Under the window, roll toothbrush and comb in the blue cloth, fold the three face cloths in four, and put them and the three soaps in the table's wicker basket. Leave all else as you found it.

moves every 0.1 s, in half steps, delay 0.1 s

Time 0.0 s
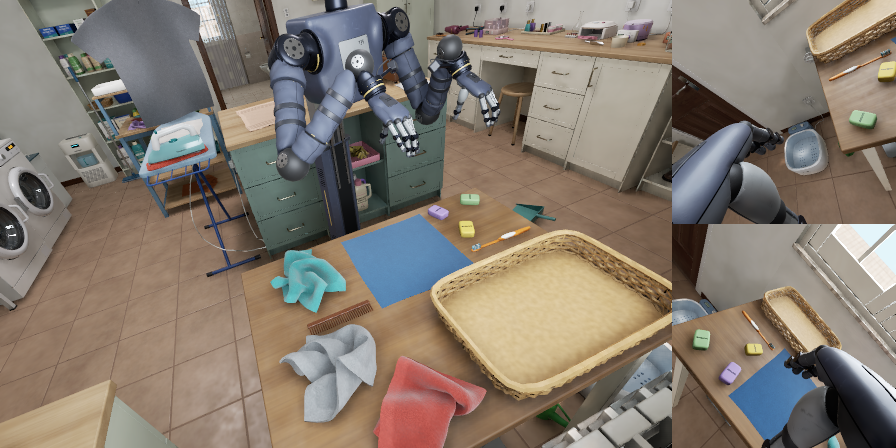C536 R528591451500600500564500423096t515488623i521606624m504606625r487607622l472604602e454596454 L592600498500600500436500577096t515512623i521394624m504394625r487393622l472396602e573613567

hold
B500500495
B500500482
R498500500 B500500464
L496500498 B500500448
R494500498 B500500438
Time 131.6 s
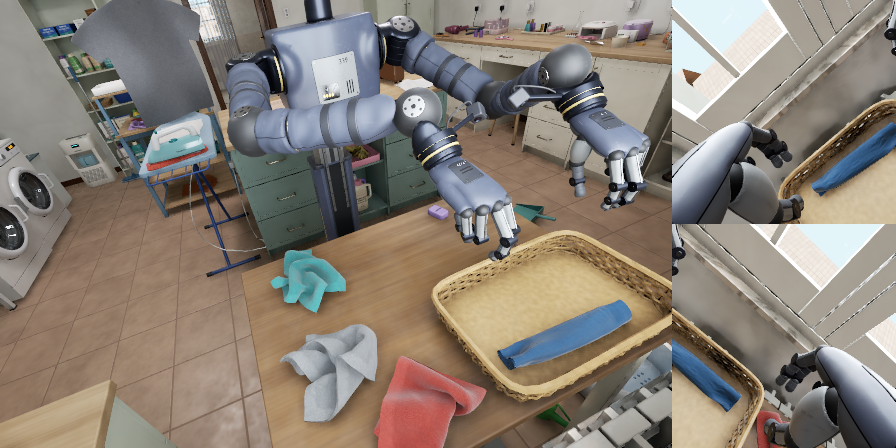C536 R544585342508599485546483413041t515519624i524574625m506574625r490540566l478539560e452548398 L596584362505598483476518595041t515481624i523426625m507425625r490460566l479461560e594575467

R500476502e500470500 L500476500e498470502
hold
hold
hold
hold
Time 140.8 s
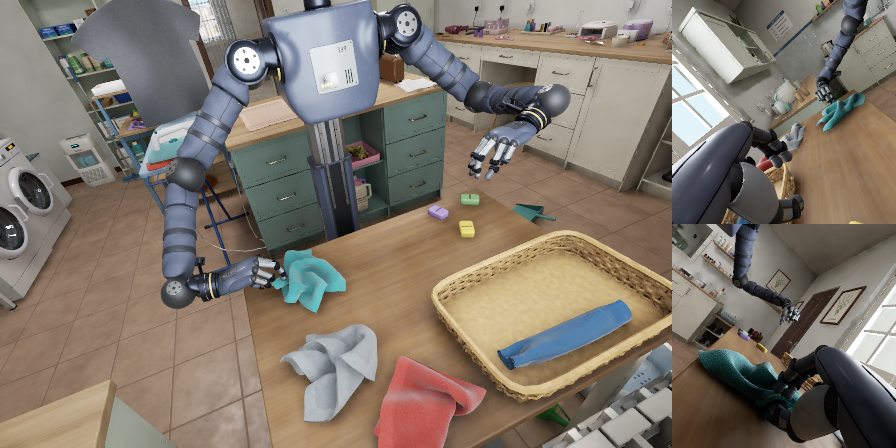C536 R442639386568571519568430519009t515537623i523561625m506561624r490540565l479539559e386584435 L572601418457587474574550544041t515481624i523426625m507425625r490460566l479461560e602588513

Rt501500500i500499500m500499500
Rt502514495i499492497m500493497r500501498l500500498
Rt502518494i499491497m500491496r500500497l501500497
Rt501516495i499492498
Rt502519492i498490496m499491496r500500497l501501497
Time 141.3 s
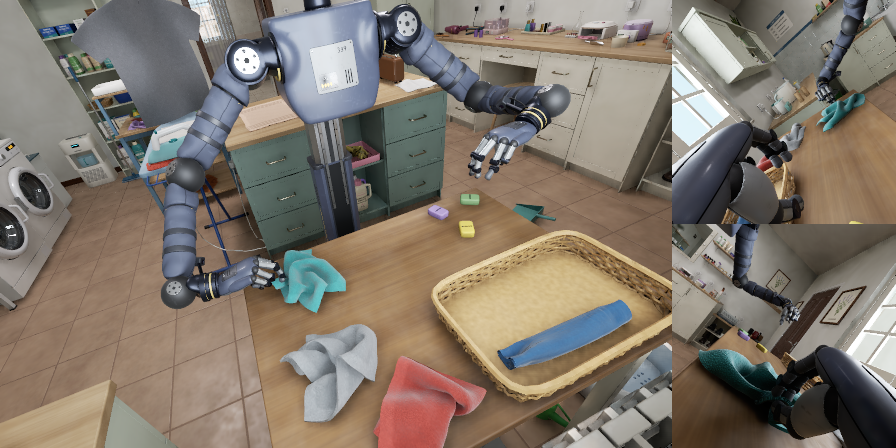C536 R442639386568571519568430519001t516540623i524557625m507556624r490540563l479539557e386584435 L572601418457587474574550544041t515481624i523426625m507425625r490460566l479461560e602588513

Rt502521491i498489496m499490496r500500497
Ri498488495l500500498
Rm499490495r500500497l500500498
Rt502522490m499489494l500500498
Rr500501497l500501498
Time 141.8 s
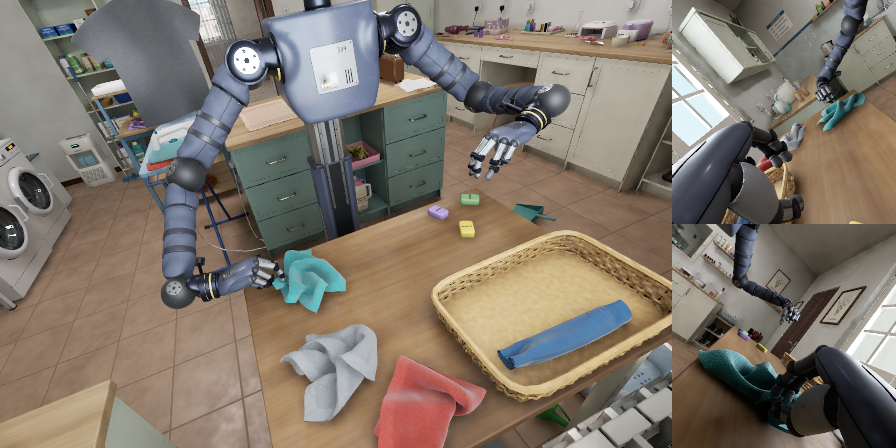C536 R442639386568571519568430519001t516541623i525557625m507556625r490540559l479540554e386584435 L572601418457587474574550544041t515481624i523426625m507425625r490460566l479461560e602588513

Rm499489495l500501498
hold
Rr499501499l500501499
Ri497487495
Rr499501499
Rr500501499
hold
Rr500501499
R500498500
R500488498500500502500
R500476496498500504500
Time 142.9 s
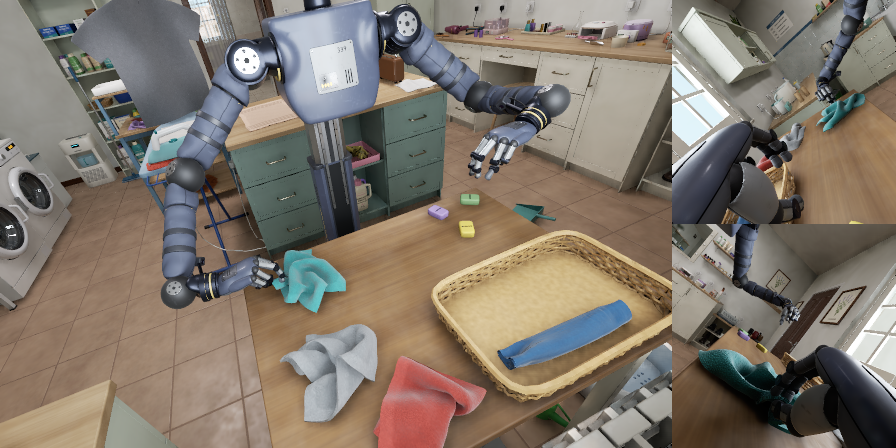C536 R442639386568571519568430519001t516541623i525557625m507555625r490543556l478542551e386584435 L572601418457587474574550544041t515481624i523426625m507425625r490460566l479461560e602588513

R500470496498500506500
R504466496497500508500
R510452497497500508500e468466502
R516440499497500508500
R520432499497500510500
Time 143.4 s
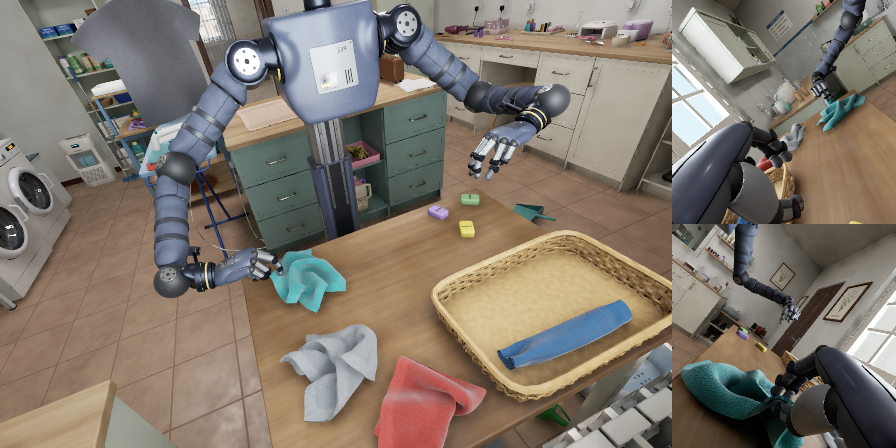C536 R443629385563576517573435521001t516541623i525557625m507555625r490543556l478542551e378576436 L572601418457587474574550544041t515481624i523426625m507425625r490460566l479461560e602588513

R520432499497500510500
R520432499497500510500
R520432499497500510500
R520432499497500508500
R522432499497500508500e487462491
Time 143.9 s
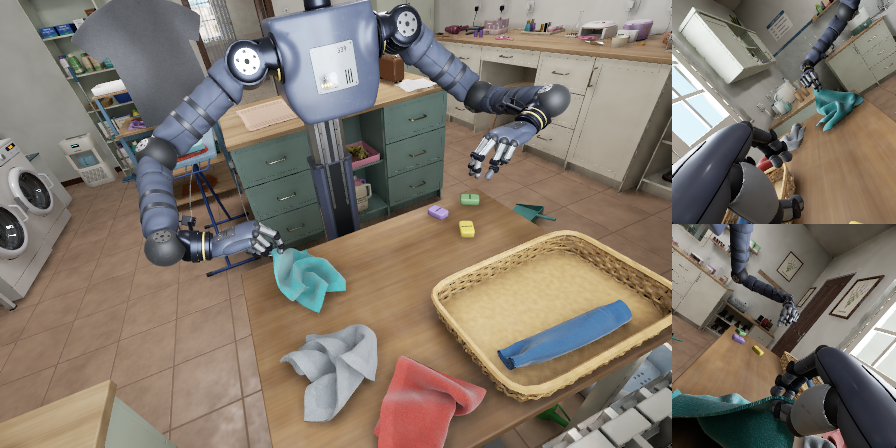C536 R448611384555582515579443523001t516540623i525557625m507555625r490543556l478542551e372566436 L572601418457587474574550544041t515481624i523426625m507425625r490460566l479461560e602588513

R530436502497500508500e491466489
R538440504497500508500
R544444507498500506500
R544444507498500506500
R544444507500500506500
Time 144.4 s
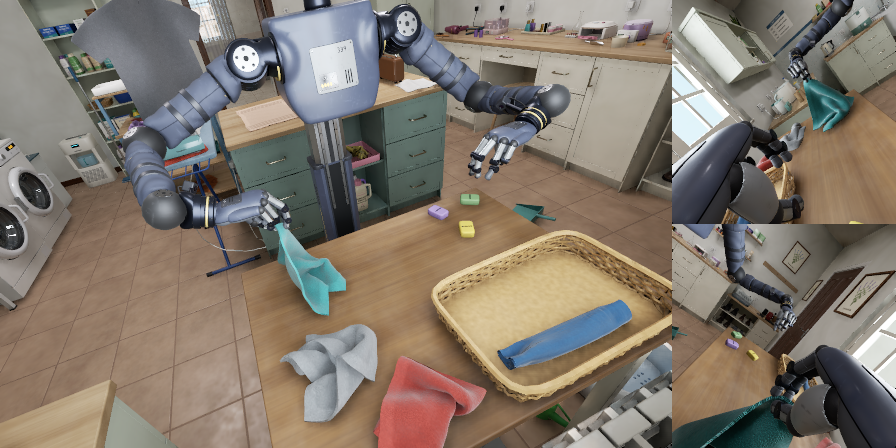C536 R457595385549586513583449524001t516540623i525557625m507555625r490543556l478542551e371560433 L572601418457587474574550544041t515481624i523426625m507425625r490460566l479461560e602588513

R544444507500500506500
R544444507497500508500
R544442507497500508500
R544442507498500506500
R544446507498500506500
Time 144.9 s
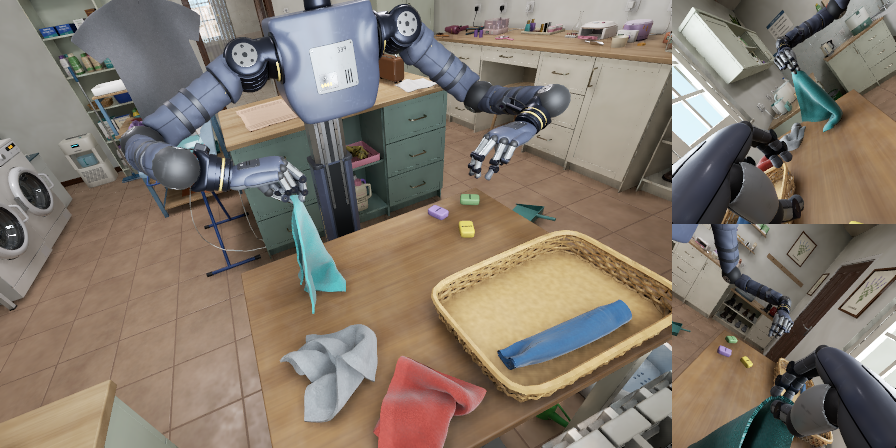C536 R469580387543590512586456525001t516540623i525556625m507555625r490543556l478542551e375559427 L572601418457587474574550544041t515481624i523426625m507425625r490460566l479461560e602588513

R543452511498500506500e520488471
R543456515498500504500e520490473
R543458517498502504500
R543460517
R543462517500500504500
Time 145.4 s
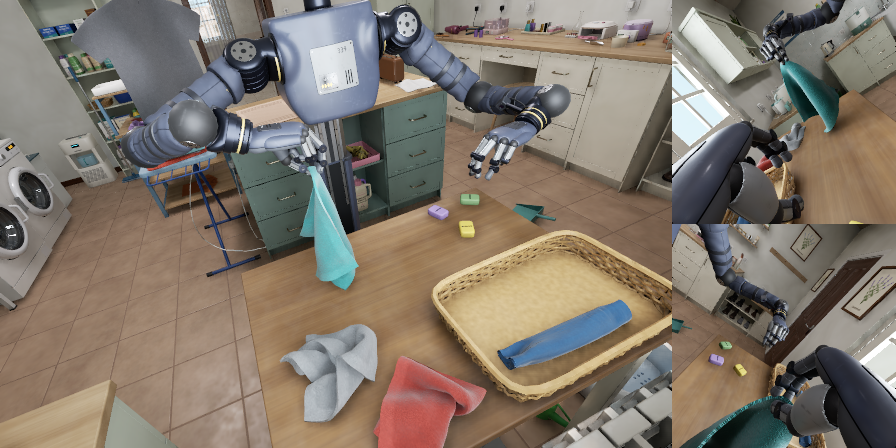C536 R480567390538592510588461525000t516540623i525556625m507555625r490543556l478542551e382557419 L572601418457587474574550544041t515481624i523426625m507425625r490460566l479461560e602588513

R541464517
R525476512498500502500
hold
R500500500500500500500
hold
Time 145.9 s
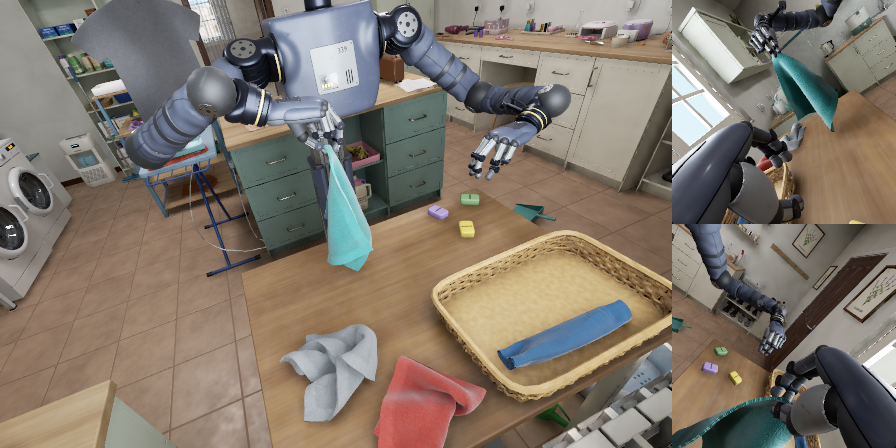C536 R487561393536593510589463525000t516540623i525556625m507555625r490543556l478542551e386556415 L572601418457587474574550544041t515481624i523426625m507425625r490460566l479461560e602588513

hold
hold
hold
hold
hold
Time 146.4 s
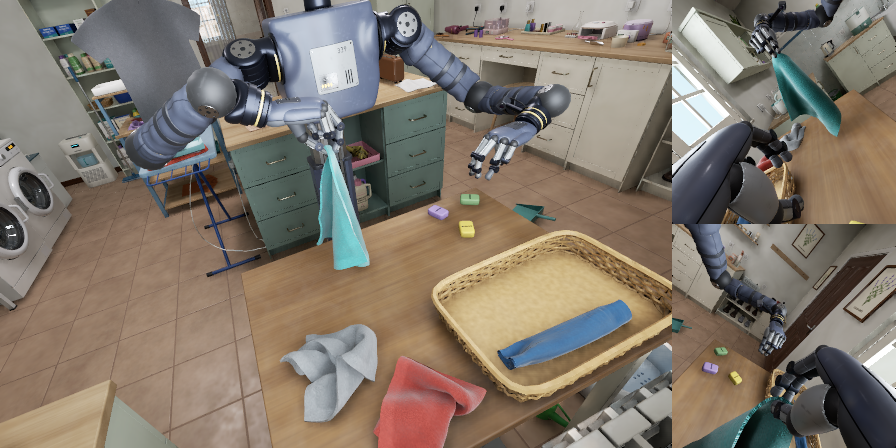C536 R487562393536593510589462525000t516540623i525556625m507555625r490543556l478542551e386556415 L572601418457587474574550544041t515481624i523426625m507425625r490460566l479461560e602588513

hold
hold
hold
hold
hold
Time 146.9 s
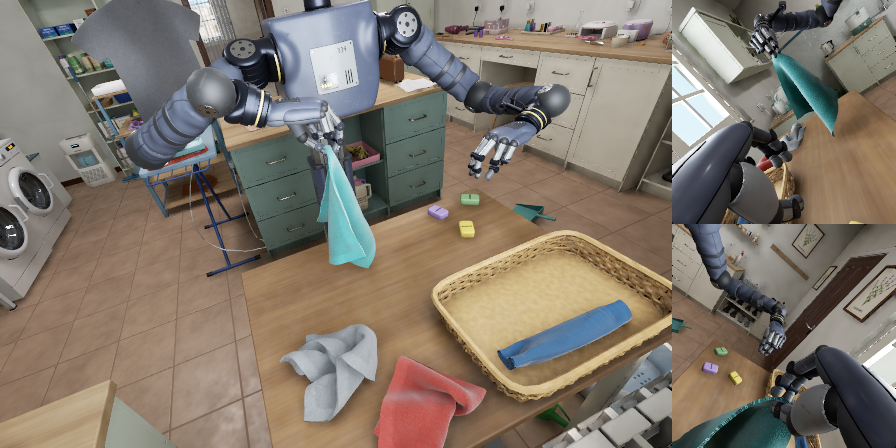C536 R487562393536593510589462525000t516540623i525556625m507555625r490543556l478542551e386556415 L572601418457587474574550544041t515481624i523426625m507425625r490460566l479461560e602588513

hold
hold
hold
hold
hold
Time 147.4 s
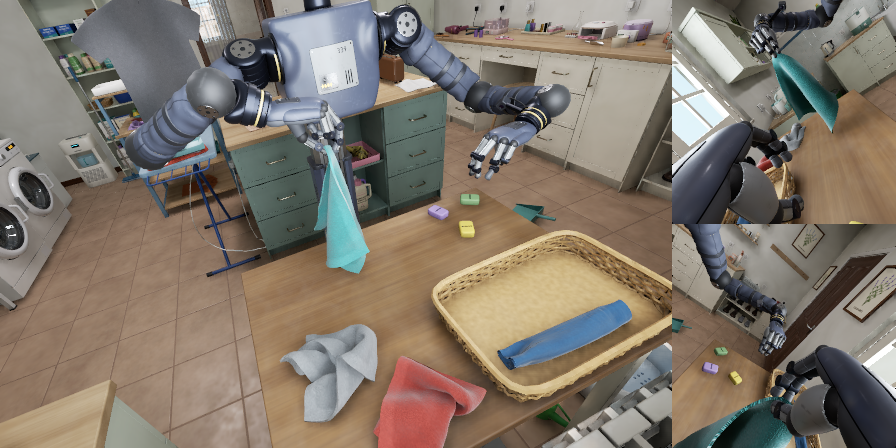C536 R487562393536593510589462525000t516540623i525556625m507555625r490543556l478542551e386556415 L572601418457587474574550544041t515481624i523426625m507425625r490460566l479461560e602588513

hold
hold
hold
hold
hold
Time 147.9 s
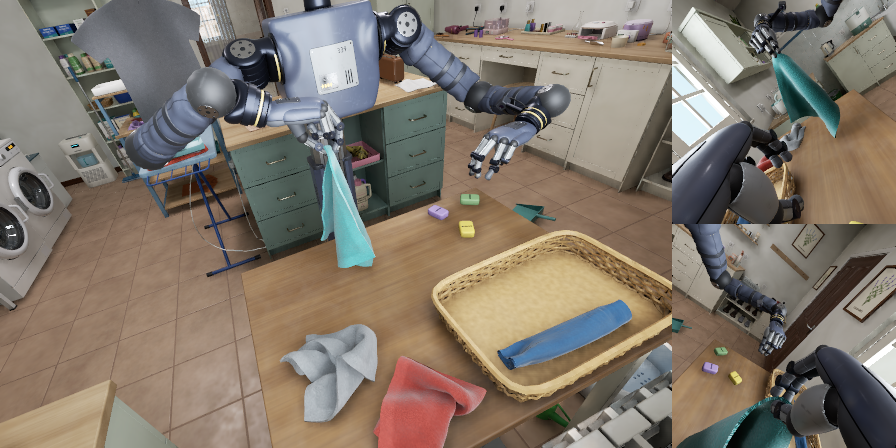C536 R487562393536593510589462525000t516540623i525556625m507555625r490543556l478542551e386556415 L572601418457587474574550544041t515481624i523426625m507425625r490460566l479461560e602588513

hold
hold
hold
hold
hold
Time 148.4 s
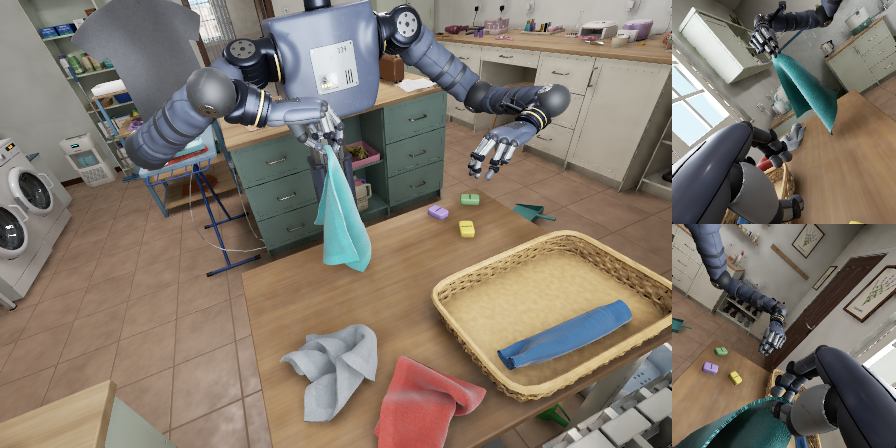C536 R487562393536593510589462525000t516540623i525556625m507555625r490543556l478542551e386556415 L572601418457587474574550544041t515481624i523426625m507425625r490460566l479461560e602588513

hold
hold
hold
R500500504 L483502491508500501500i500499500
R501500508 L465502482516500499500t500501500i500498500m500499500
